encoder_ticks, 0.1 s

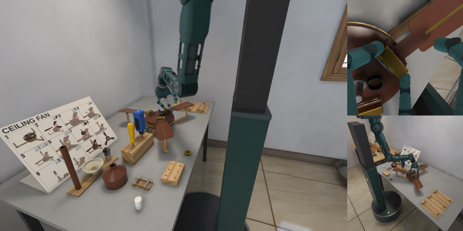R joints 48 8 94 11 -74 125, 325 -321 866, -24 -28 -93, -97 2 24, 73, tips 0 -44 153, 48 27 153, -31 18 152. Torso joints 776. Base. Camera -65 596 1249, 34 -85 -41, -93 -36 -3
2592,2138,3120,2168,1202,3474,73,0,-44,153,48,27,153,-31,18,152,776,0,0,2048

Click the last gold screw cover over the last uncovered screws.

2592,2117,3134,2166,1236,3477,58,0,-33,151,47,27,153,-18,10,148,776,0,0,2048
